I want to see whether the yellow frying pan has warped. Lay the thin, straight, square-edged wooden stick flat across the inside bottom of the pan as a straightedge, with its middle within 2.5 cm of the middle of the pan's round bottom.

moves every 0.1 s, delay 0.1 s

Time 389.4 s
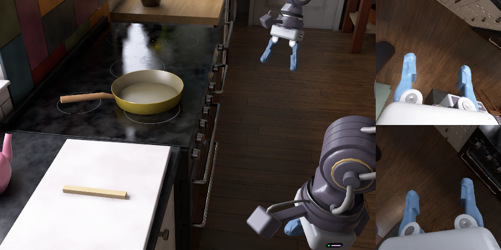C533 R558619499480594471423503564072e610558474 L536611338489599509492490599072e591558366

hold
B500499503
B501497512
B502494525
B502491538
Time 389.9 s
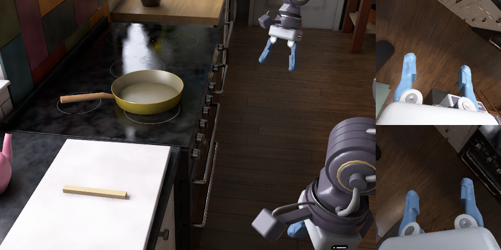C533 R555619498481594471421503561072e608558475 L539611336489599509489490599072e592558366

B503489549
B504487558
B504485566
B505483572
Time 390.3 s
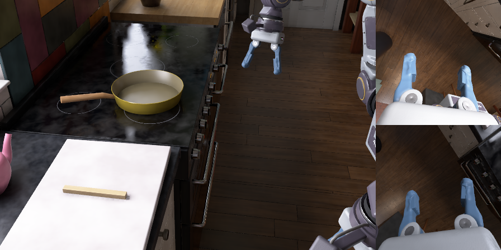C533 R542619490486594468412503548072e598558476 L553611328487599507473490596072e600558367

B505482576
B505482578
B505482579
B505482576
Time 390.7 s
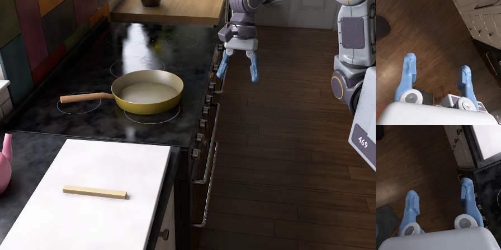C533 R526619477494594466404504526072e584558476 L574611321486599504451490587072e611558370

B505483571
B505485565
B504487557
B503489547
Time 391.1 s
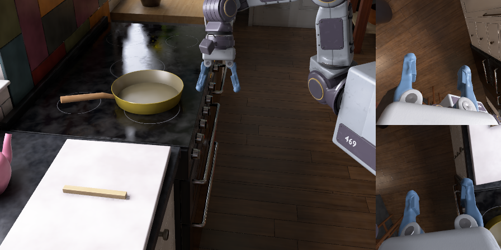C533 R515619463501594465400504507072e572558473 L592611319486599501435490576072e619558374

B502492536
B501495524
B501498511
hold
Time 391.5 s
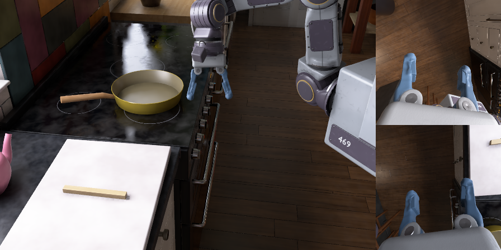C533 R512619456504594466400503499072e567558471 L599611319486599500430490570072e622558376

hold
hold
hold
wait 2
R496503497500501500500
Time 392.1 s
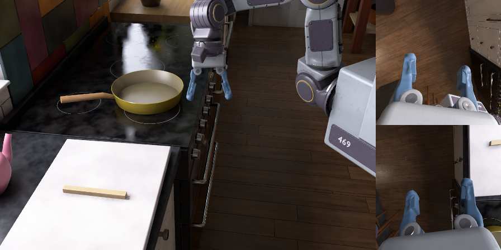C533 R512619456503594465400503499072e567558471 L599611319486599500430490571072e622558376

R489508491500502500500
R480515481499504500500e485504499
R470522471498507501500e478506499
R462530460497509502500e472509499
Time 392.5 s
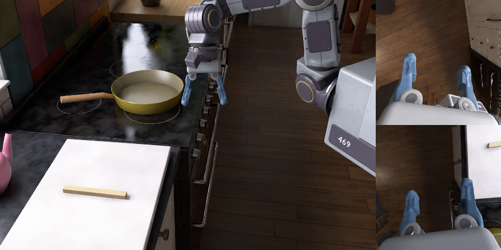C533 R506623451503594465400504503072e563559470 L599611319486599500430490571072e622558376

R454537450495512504500e465513496
R449543440493514505500e460518496
R446546432490517507500e456523496
R445546426487521509500e455528497
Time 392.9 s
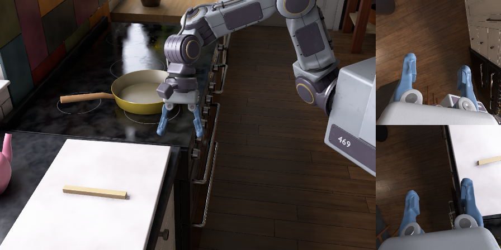C533 R491636434494591460401501517072e550564469 L599611319486599500430490571072e622558376

R445542425484525511500e455532498
R446536429482530512500e456536499
R446527439481534512500e458539502
R445519455481539511500e460542505
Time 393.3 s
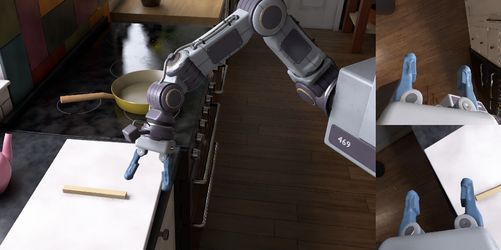C533 R473650410472581449411497545072e535576468 L599611319486599500430490571072e622558376

R445513476482543510500e464544508
R446510499484546508500e468544511
R449509523488548506500e472544513
R454511543492548504500e476543514
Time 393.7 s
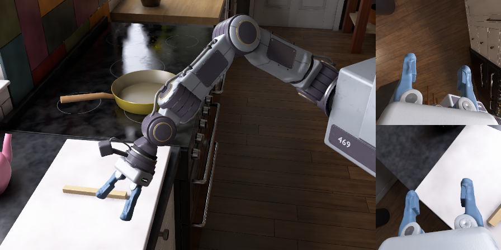C533 R456654405442569456442502581072e524590471 L599611319486599500430490571072e622558376

R462513558496546502500e481540515
R471515567499542500500e485535515
R480515569502537498500e489530514
R488515565504532497500e492527513
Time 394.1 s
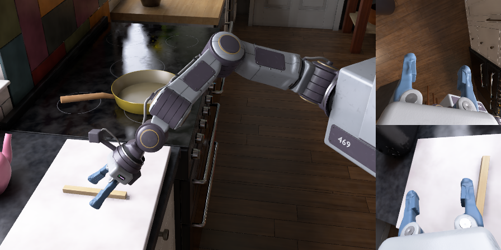C533 R445658424428568486485505599072e518602476 L599611319486599500430490571072e622558376

R494513556505526497500e494523510
R498510544505519497500e496516507
R500507529503512498500
R500503516
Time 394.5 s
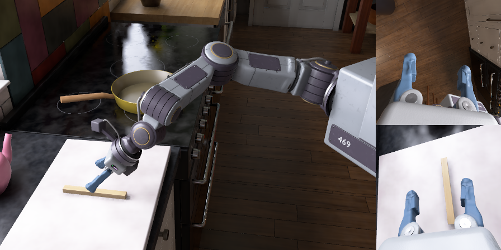C533 R444661439429570506509501600072e517608479 L599611319486599500430490571072e622558376

hold
hold
hold
R499502500501501500470
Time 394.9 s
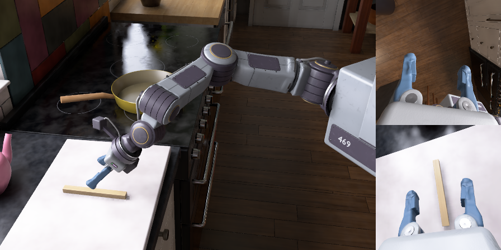C533 R444662441429570508511501599072e517608480 L599611319486599500430490571072e622558376

R495511500501502500500
R491522500501504500500
R489528500
R491529499500503500500
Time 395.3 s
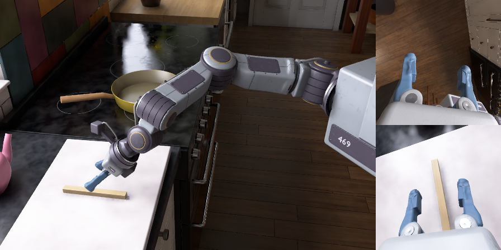C533 R442667441430570511514499599053e516611476 L599611319486599500430490571072e622558376

R494524499
R497518499
hold
hold
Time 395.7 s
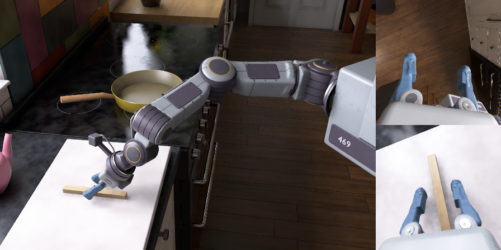C533 R440674441430570512516500599042e516615473 L599611319486599500430490571072e622558376

hold
hold
R500501500500500500460
R500500500500500500460
R500500500500500500460
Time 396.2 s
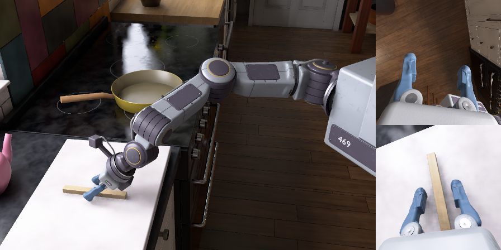C533 R440674441430570512516500599041e516615473 L599611319486599500430490571072e622558376

R500500500500500500460
hold
hold
hold
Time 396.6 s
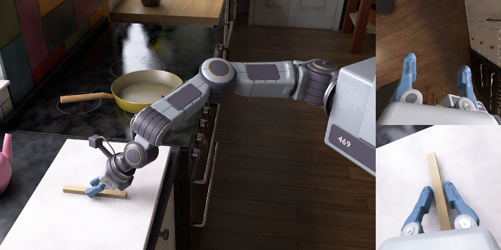C533 R440674441430570512516500599015e516615473 L599611319486599500430490571072e622558376

hold
hold
hold
hold
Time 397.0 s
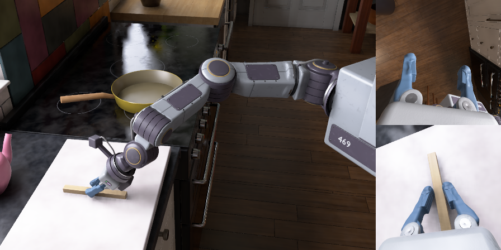C533 R440674441430570512516500599015e516615473 L599611319486599500430490571072e622558376

hold
R500492500
R500484501
R501471504
R502463510
R504460525500502500500
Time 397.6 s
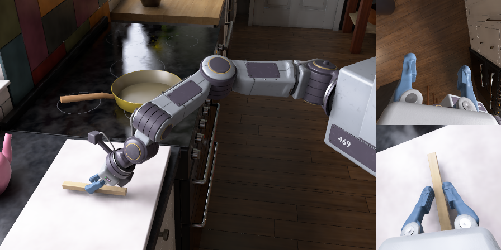C533 R440670441430570511516500599015e516613474 L599611319486599500430490571072e622558376

R506463541500504500500
R509471555500505500500
R511479563500506500500
R511486567500506499500
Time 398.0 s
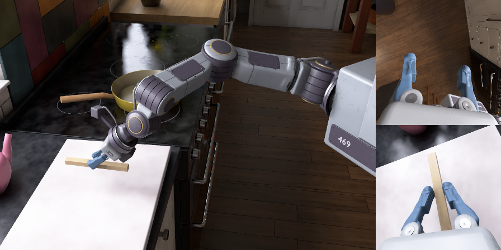C533 R442657454430570514519500598015e518605489 L599611319486599500430490571072e622558376

R512491569500506499500
R512495570500506499500
R512497571501506500500
R512498570501506500500
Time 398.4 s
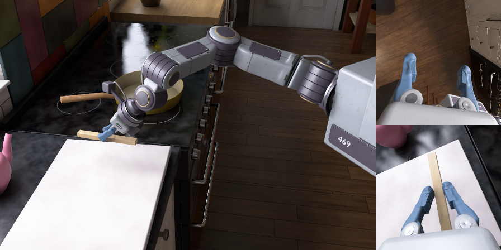C533 R446653476431570518525500597015e523606507 L599611319486599500430490571072e622558376

R512499570500506500500
R512500569500506500500
R512501569500506500500
R512501569500506500500
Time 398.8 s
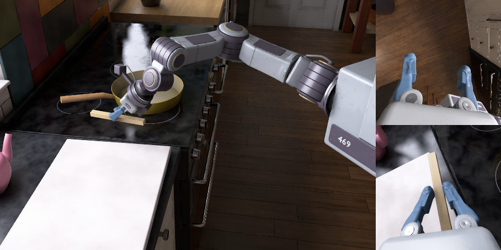C533 R449653499433570522531500595015e531611522 L599611319486599500430490571072e622558376

R512501569500506500500
R512502569500506500500
R512503569501507500500
R512503569501507500500
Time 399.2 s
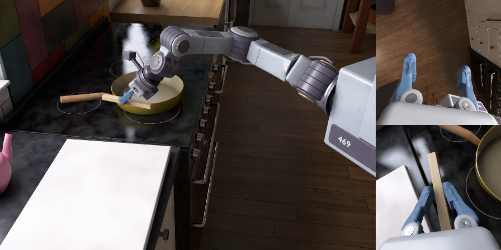C533 R453653521434571526537500593015e540618531 L599611319486599500430490571072e622558376

R512503569501506500500
R512504569500506500500
R512505569500506501500
R512506569500506501500
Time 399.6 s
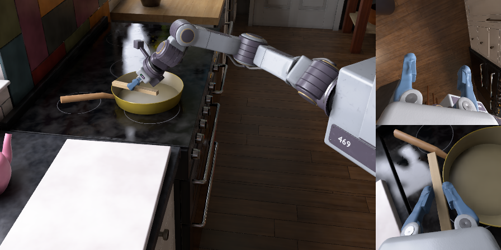C533 R457654543436571531543500590015e547625536 L599611319486599500430490571072e622558376

R512508568501506501500
R511510560
R509511548
R505509530
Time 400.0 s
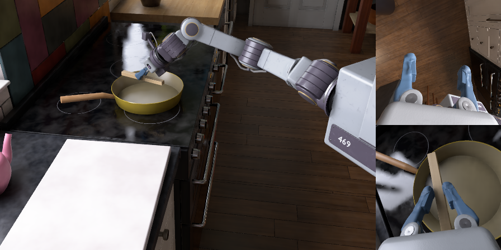C533 R460656562438571534548500588015e550627537 L599611319486599500430490571072e622558376

R502504515501501500500
hold
hold
hold
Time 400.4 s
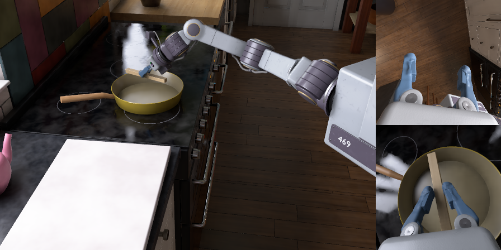C533 R461659570438570535549500587015e551628538 L599611319486599500430490571072e622558376

R501508502
R502517503
R503527504
R503532503
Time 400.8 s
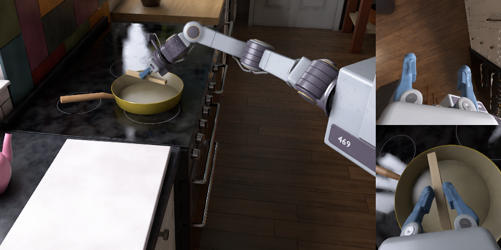C533 R461663571438570535549499587015e551629538 L599611319486599500430490571072e622558376

R502535502e505505502
R501535501
R501531500
R500525500
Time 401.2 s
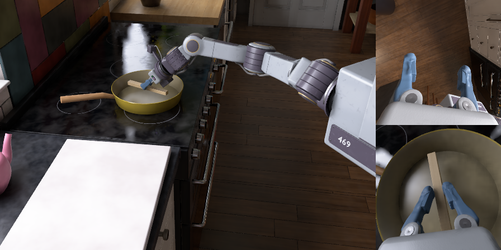C533 R462674571438570535549499587015e553631539 L599611319486599500430490571072e622558376

R500518500
R500513500
R500508500
R501505500
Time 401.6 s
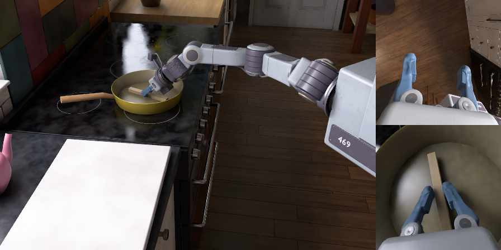C533 R462679571438570535549500587015e553632538 L599611319486599500430490571072e622558376

R500503500499500500500
hold
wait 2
R500500500500500500500
hold
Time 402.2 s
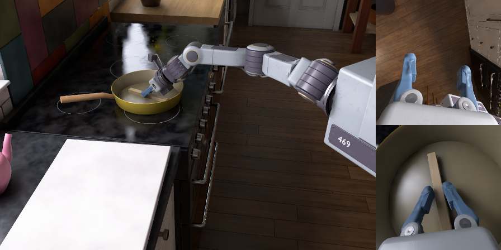C533 R462679571438570535549500587015e553632538 L599611319486599500430490571072e622558376

hold
hold
R500500499500500500518
hold
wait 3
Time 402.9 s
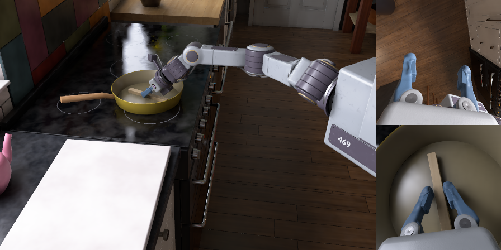C533 R462679571438570535549500587024e553632538 L599611319486599500430490571072e622558376

hold
hold
R502493500
R503484499500500500539
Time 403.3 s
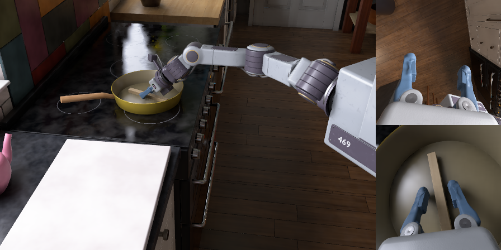C533 R462679571438570535549500587033e553632539 L599611319486599500430490571072e622558376

R507469497501500501500
R511455493502500504500
R517446490504500507500
R524444487506500509500
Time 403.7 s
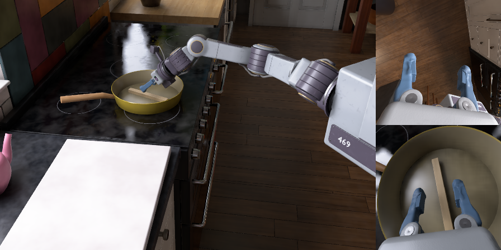C533 R465667569435568536549501587056e558633540 L599611319486599500430490571072e622558376

R527451486506500510500
R527461486506500509500
R520475490504500506500
hold
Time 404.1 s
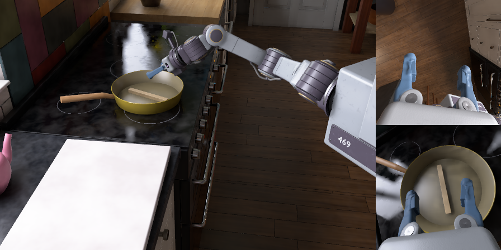C533 R473653565429558540549500587072e567638542 L599611319486599500430490571072e622558376

hold
hold
hold
hold
